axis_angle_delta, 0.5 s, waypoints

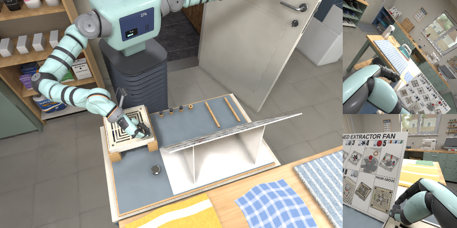R 609 -257 992, 22 67 -71, 96 -28 3, 3, tips 13 29 104, 13 52 105, 5 38 52. L 468 415 1278, 31 -95 -10, -86 -32 40, 81, tips 13 10 103, 18 -89 104, 3 -89 105. Base. Camera 984 -410 1630, -49 34 -80, 58 82 -1

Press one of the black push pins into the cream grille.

right position: -0.1 0.2 -1.6; rotation: -0.26 -0.94 -0.23 0.8; gripper: 0.0; thumb: 0.1 1.1 -0.3; index: 0.2 -1.1 -0.4; middle: 0.0 0.0 0.0
left position: 0.0 0.0 0.0
base: 0.0 0.0 0.0
